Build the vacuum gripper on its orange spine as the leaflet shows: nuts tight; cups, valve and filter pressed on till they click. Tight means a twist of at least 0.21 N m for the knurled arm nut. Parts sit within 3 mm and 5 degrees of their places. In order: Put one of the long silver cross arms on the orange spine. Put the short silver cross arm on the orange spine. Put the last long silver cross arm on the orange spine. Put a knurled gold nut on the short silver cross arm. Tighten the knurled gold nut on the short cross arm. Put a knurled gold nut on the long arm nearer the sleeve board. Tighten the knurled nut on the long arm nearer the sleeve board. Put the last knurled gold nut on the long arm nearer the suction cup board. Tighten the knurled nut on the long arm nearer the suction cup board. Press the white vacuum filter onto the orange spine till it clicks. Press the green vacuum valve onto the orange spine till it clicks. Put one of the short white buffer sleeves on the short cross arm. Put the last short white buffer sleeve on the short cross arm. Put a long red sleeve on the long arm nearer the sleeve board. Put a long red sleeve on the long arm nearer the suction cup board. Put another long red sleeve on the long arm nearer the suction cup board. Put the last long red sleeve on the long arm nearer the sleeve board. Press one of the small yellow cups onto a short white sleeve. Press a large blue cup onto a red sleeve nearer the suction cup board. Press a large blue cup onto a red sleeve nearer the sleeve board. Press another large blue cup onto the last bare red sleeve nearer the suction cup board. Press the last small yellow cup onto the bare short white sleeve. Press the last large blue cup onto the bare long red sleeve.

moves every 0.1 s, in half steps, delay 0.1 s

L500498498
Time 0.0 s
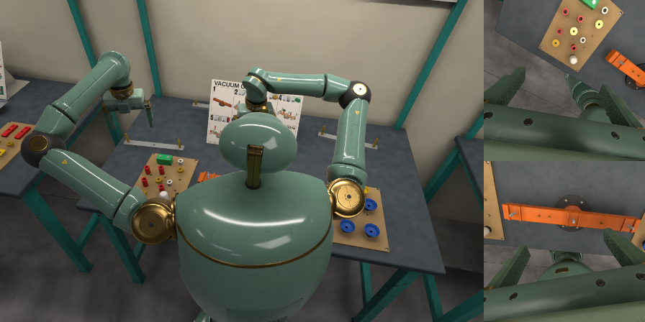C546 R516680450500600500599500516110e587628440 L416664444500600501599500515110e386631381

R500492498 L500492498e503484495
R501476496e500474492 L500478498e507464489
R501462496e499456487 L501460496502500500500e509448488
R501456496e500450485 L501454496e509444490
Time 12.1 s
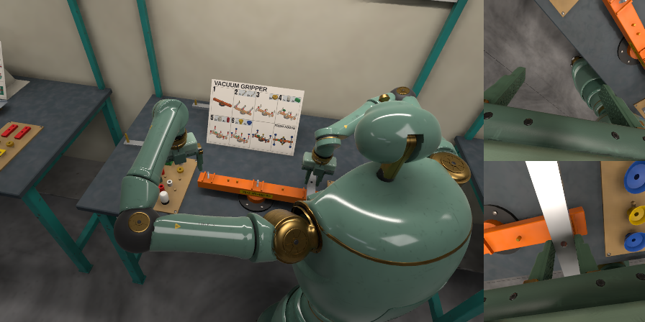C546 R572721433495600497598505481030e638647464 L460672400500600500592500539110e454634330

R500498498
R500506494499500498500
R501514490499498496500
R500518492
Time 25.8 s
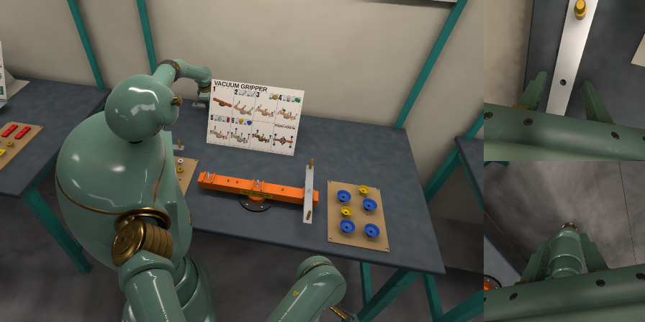C546 R542697308500600500463500407045e487643261 L467752590516598513484516403052e432661526

L500500500500500500500
hold
hold
L498500500500500500466
hold
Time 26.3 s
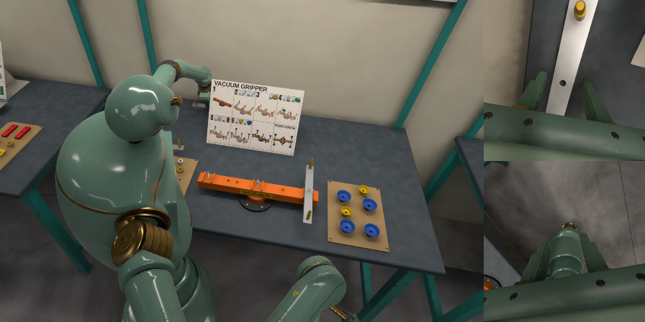C546 R542697308500600500463500407045e487643261 L467752590516598513484515403052e432661526

hold
hold
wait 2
L495470497
L485444494
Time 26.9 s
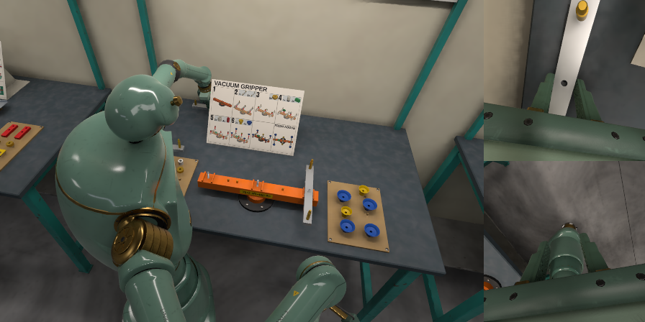C546 R542697308500600500463500407045e487643261 L467752590516598513484516403030e432661526

L456436495
L425438495
L407444493500502498500
L403450485500506498500
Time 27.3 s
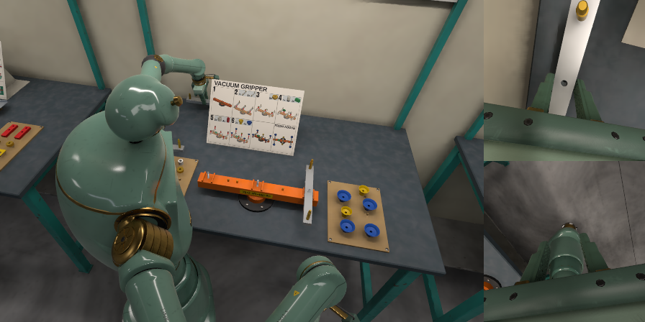C546 R542697308500600500463500407045e487643261 L458740589515598513483516403030e414657525

Re500500502 L415454460498514500500e401478466
L430454434498522500500
L457456412500530500500
L483466398500536500500
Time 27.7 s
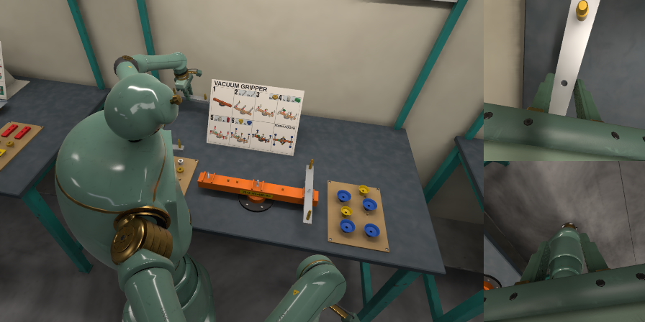C546 R542697309500600500463500407045e487643261 L439729581517598512473516405030e390655517

L499470390498538501500
L508472388498538500500e449488458
L516474389498538500500e457492460
L522476390498538500500e471492470
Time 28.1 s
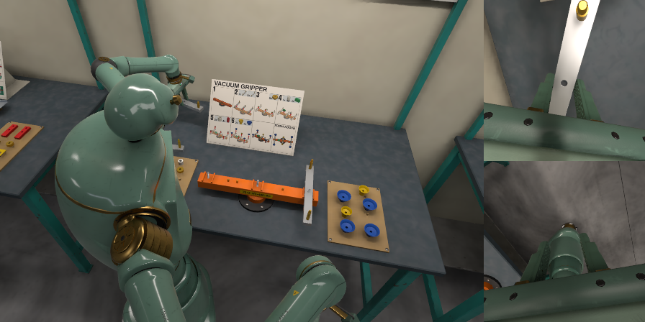C546 R542697308500600500463500407045e487643261 L438723559519598508449517416030e375651507

L530480390496538501500e479488478
L536482392496536501500e490488489
L544484394496534501500e497490497
L550486395498532500500e510490509
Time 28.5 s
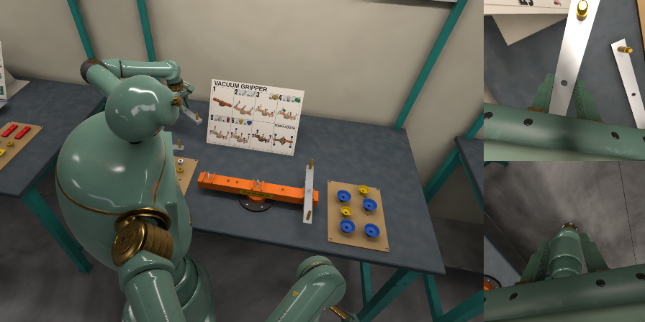C546 R542697308500600500463500407045e487643261 L443719535519598502428516433030e370649502

L555488399498530501500e523494522
L560490402496530501500e538494537
L566494405496530501500e554500547
L569494408498526501500e570504555
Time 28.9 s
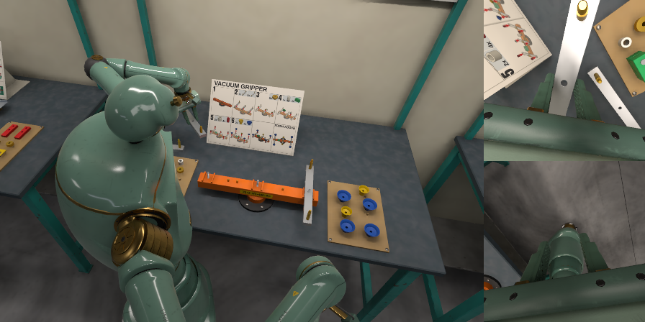C546 R542697308500600500463500407045e487643261 L456717511518598496413514453030e377648509

L573496409498526501500e588512560
L576496414498524501500
L577498417498524501500
L577498419498522501500
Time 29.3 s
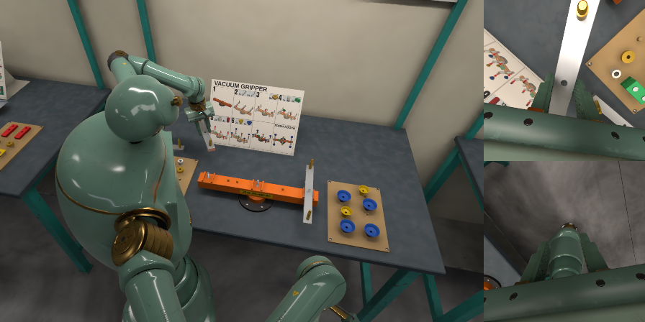C546 R542697308500600500463500407045e487643261 L470716495515599493406512468030e393650519

L577498419498522501500
L577498419498522501500
L577500419498522501500
L577498419500522502500e640520493
